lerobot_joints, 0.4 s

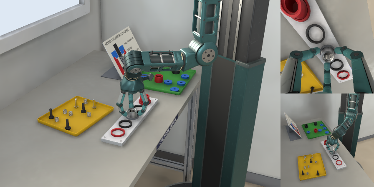R joints 19 -8 104 -40 -101 -85, 279 -144 862, 0 0 -100, 51 86 0, 47, tips 0 -32 152, 28 16 152, -28 16 152. Torso joints 811. Base. Camera 1043 892 1576, -55 -71 -45, -79 61 1
{"j1.pos": 19.5, "j2.pos": -8.3, "j3.pos": 103.8, "j4.pos": -40.0, "j5.pos": -101.3, "j6.pos": -85.0, "grip.pos": 32, "thumb_x.pos": 0.0, "thumb_y.pos": -31.6, "thumb_z.pos": 152.3, "index_x.pos": 27.9, "index_y.pos": 16.1, "index_z.pos": 152.4, "middle_x.pos": -27.7, "middle_y.pos": 16.0, "middle_z.pos": 152.2, "t1.pos": 811.0, "forward.pos": 0.0, "left.pos": 0.0, "turn_left.pos": 0.0}

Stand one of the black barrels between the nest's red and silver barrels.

{"j1.pos": 20.9, "j2.pos": -8.9, "j3.pos": 110.1, "j4.pos": -40.9, "j5.pos": -104.8, "j6.pos": -90.0, "grip.pos": 34, "thumb_x.pos": 0.0, "thumb_y.pos": -33.3, "thumb_z.pos": 152.3, "index_x.pos": 28.8, "index_y.pos": 16.3, "index_z.pos": 152.3, "middle_x.pos": -28.3, "middle_y.pos": 17.0, "middle_z.pos": 152.2, "t1.pos": 811.0, "forward.pos": 0.1, "left.pos": 0.0, "turn_left.pos": 0.0}
